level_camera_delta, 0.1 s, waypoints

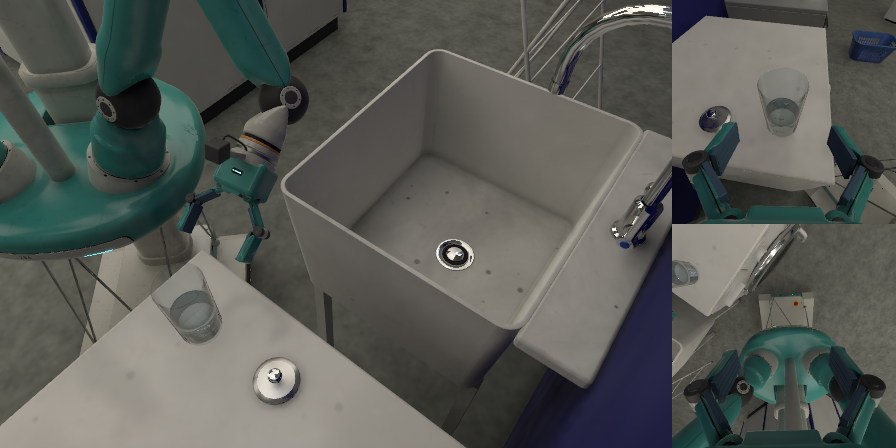R -544 336 386, 0 100 0, -99 0 -10, 96. L -198 557 392, -45 49 -74, -85 0 52, 96. Camera 980, -3 79 61, 100 4 0

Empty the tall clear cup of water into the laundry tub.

R500499500 L484526466501501500500
